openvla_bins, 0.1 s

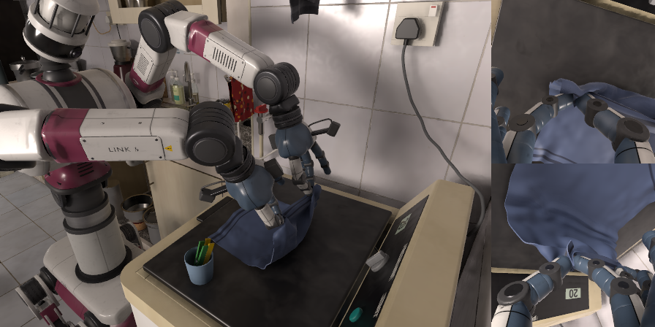R 59 97 596, 47 60 65, -10 -69 71, 0, tips 0 -11 145, 23 77 145, 0 6 148, -23 78 145. L 140 49 684, 34 89 30, -42 43 -80, 0, tips 0 12 146, 23 -78 145, 0 -6 147, -23 -78 145. Camera 459, -3 -89 -46

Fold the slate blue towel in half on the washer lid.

121 128 135 128 128 132 0 128 128 128 128 128 128 128 128 128 128 128 128 121 128 135 131 125 133 0 128 128 128 128 128 128 128 128 128 128 128 128
